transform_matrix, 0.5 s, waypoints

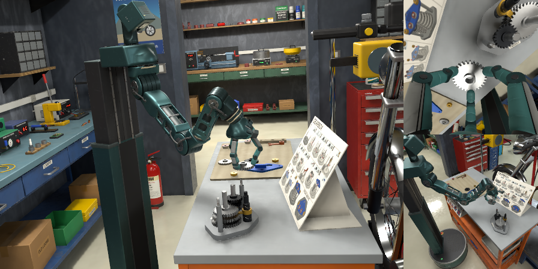R 583 -126 163, 0 0 -100, -87 -49 0, 57, tips 0 -36 151, 30 17 152, -33 19 152. Base. Camera 1264 -1413 633, -53 81 -24, 85 53 -9
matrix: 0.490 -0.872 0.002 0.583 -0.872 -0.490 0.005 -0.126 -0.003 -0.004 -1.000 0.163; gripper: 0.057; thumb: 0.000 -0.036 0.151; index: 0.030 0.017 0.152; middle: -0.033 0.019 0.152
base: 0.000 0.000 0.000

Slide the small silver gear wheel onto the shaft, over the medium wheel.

matrix: 0.207 -0.978 -0.001 0.582 -0.978 -0.207 0.001 -0.283 -0.001 0.000 -1.000 0.160; gripper: 0.041; thumb: 0.000 -0.015 0.144; index: 0.005 0.002 0.140; middle: -0.006 0.003 0.140
